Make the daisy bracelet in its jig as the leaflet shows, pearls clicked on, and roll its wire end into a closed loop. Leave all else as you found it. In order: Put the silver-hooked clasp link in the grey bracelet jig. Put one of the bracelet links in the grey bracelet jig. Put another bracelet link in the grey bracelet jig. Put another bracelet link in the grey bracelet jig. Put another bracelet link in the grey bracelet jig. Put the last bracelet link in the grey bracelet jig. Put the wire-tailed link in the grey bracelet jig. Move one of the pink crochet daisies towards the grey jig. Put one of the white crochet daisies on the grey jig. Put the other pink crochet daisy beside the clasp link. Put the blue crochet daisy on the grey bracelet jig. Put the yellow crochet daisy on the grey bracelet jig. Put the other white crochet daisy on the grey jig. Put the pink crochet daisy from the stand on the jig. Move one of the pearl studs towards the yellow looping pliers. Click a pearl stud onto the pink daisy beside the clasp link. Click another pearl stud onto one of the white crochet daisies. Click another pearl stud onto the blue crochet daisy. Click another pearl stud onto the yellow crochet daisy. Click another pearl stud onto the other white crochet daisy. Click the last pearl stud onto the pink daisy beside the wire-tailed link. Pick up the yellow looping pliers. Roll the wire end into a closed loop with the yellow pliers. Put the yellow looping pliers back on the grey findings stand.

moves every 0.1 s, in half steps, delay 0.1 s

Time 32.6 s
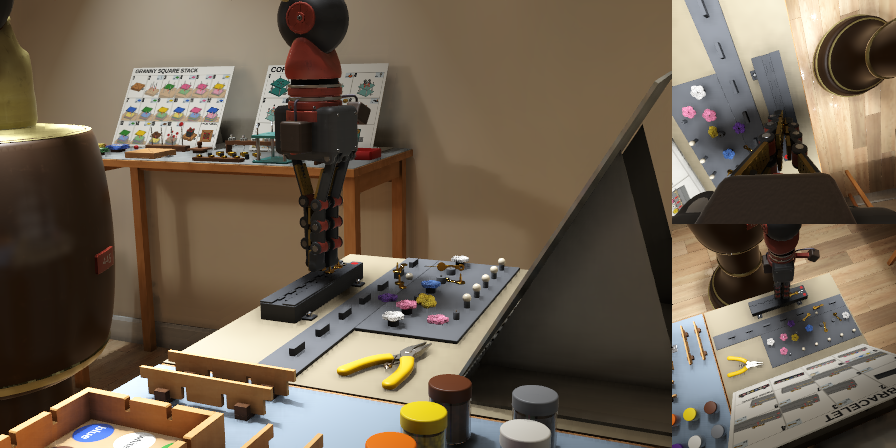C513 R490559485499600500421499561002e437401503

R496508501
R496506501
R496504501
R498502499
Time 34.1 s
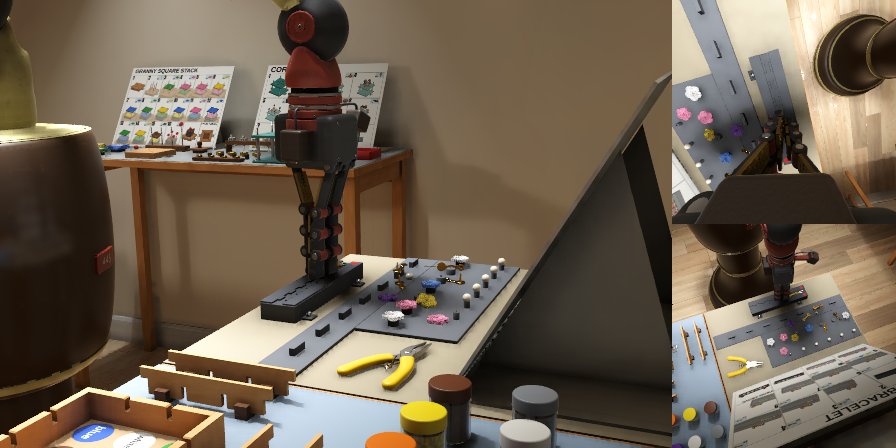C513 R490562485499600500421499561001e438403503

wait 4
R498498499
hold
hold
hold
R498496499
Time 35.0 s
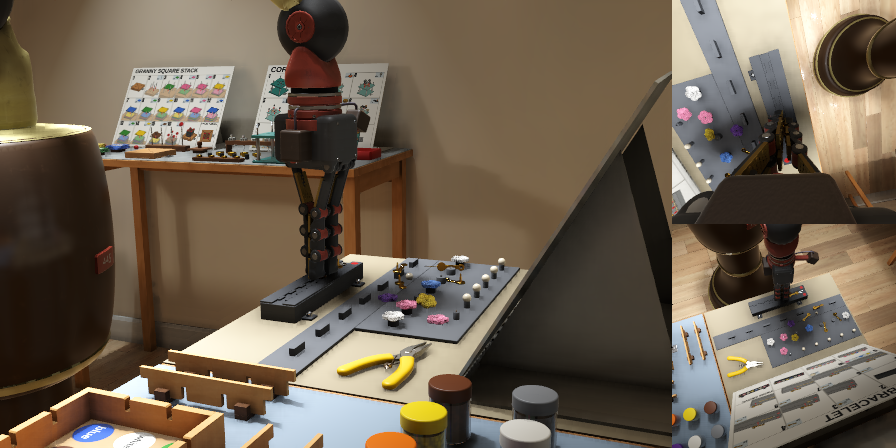C513 R490562485499600500421499561001e438403503

hold
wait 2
R497496501500500500514
R497498501500500500504
hold
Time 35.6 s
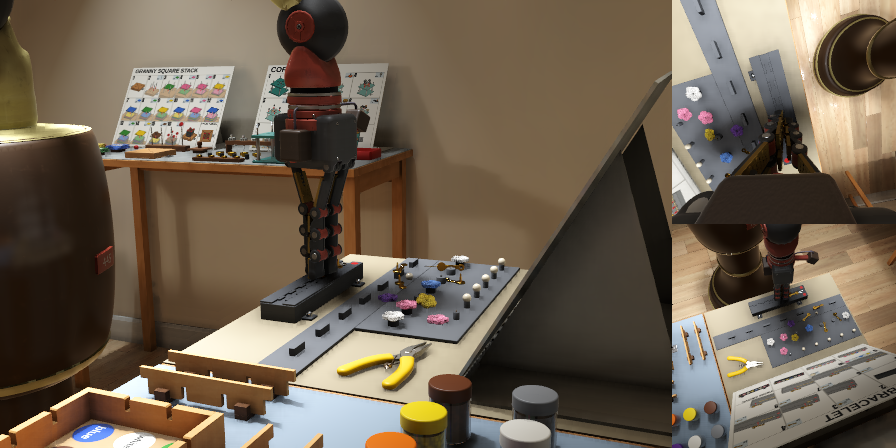C513 R490562485499600500421499561001e438403503

hold
hold
hold
hold
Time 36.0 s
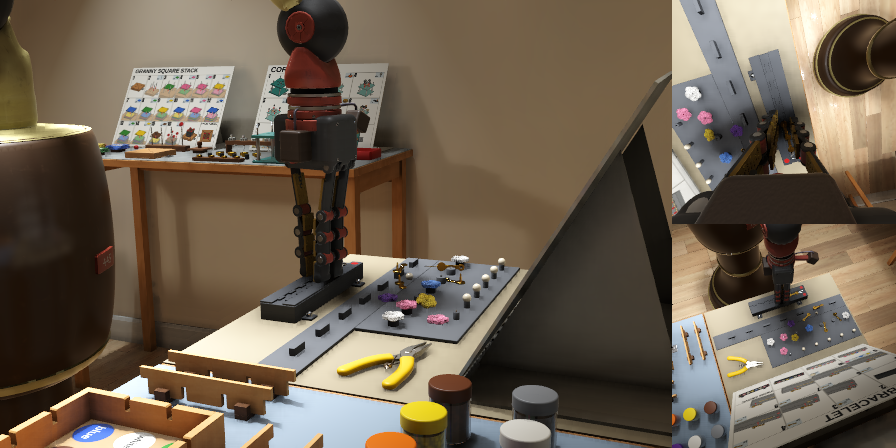C513 R490562485499600500421499561019e438403503

hold
R500494500
R500484500
R504474501
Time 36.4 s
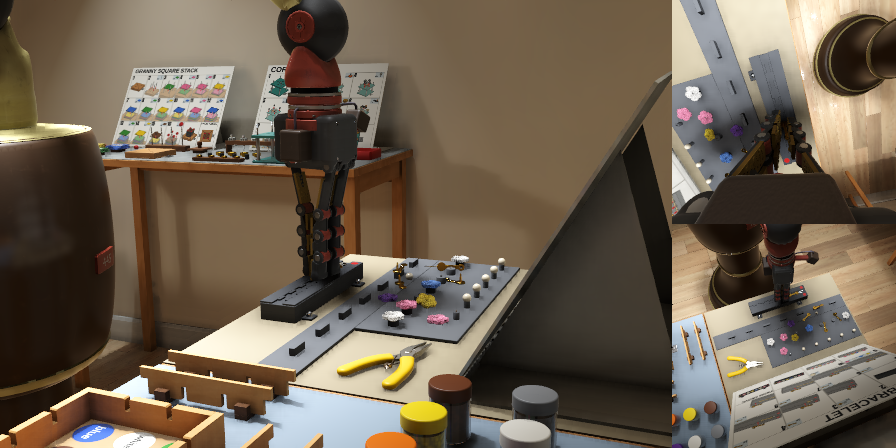C513 R490562485499600500421499561010e438403503

R516474509500504500500
R531478520500510500500
R557482533500518500500
R577486543500524500500
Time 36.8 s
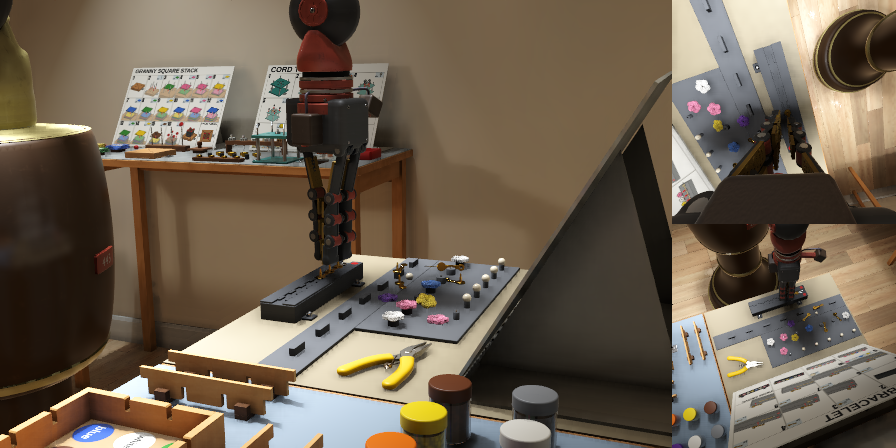C513 R495557487499600500424499565010e437401505

R584494547500526500500
R574502544500524500500
R553504531501516498500
R532502518501510498500
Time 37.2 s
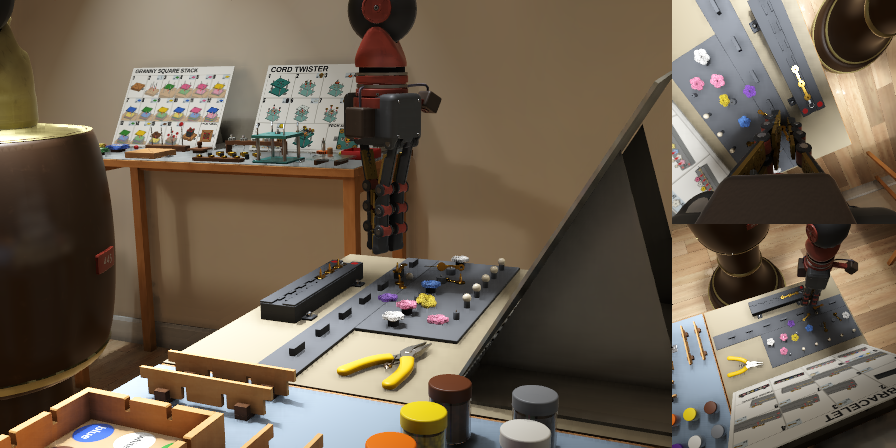C513 R512557496498600500436499577010e445406510

R511504506
R502506501
R496508499501500498500
hold
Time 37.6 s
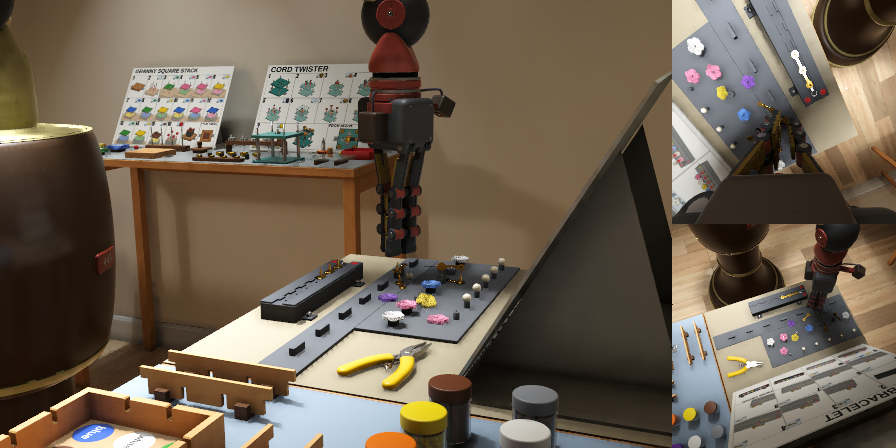C513 R515558497498600500439499579010e448408511

R497500501
hold
hold
R498496499
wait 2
R497504497
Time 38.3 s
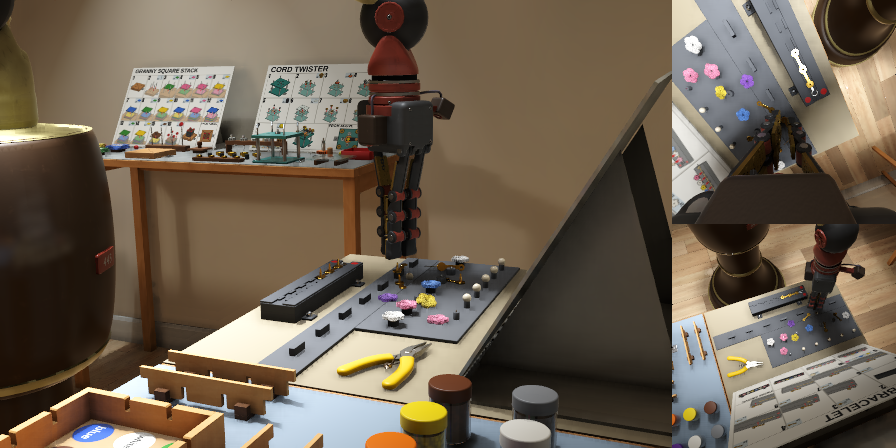C513 R515559498499600500439499579010e448408511

R495514496
R494518498
R497516501
R497510501
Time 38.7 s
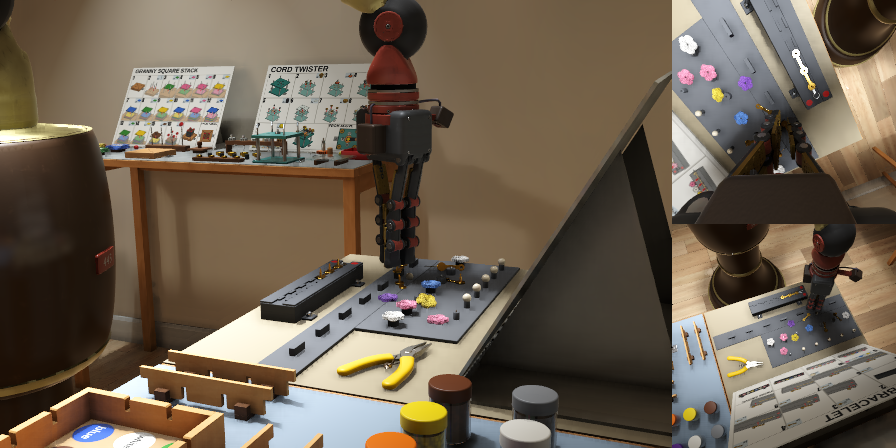C513 R514562497499600500439499579010e449410510

R498506499
R498500499
hold
R498496499500500500490
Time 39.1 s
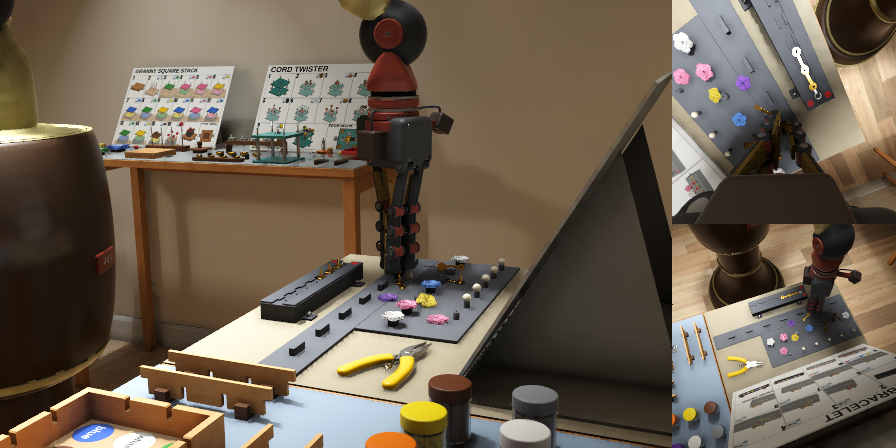C513 R514564497499600500439499579010e450411510

hold
hold
hold
hold
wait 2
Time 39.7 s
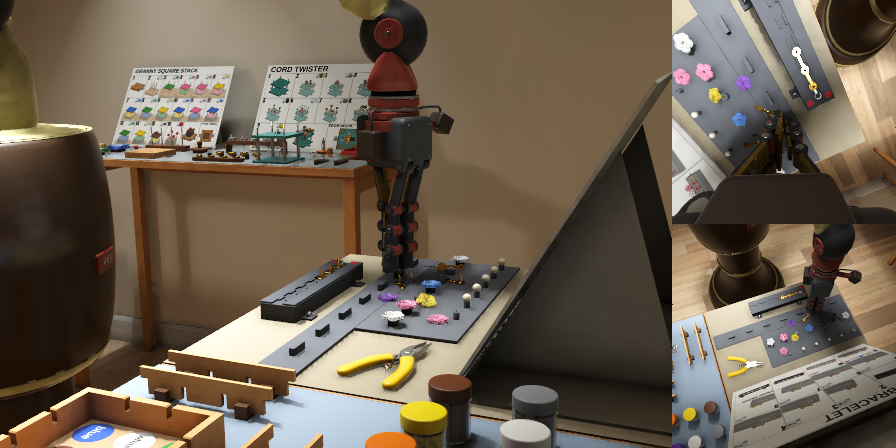C513 R514564497499600500439499579002e450411510

hold
R498494499
R496482499
R495468496
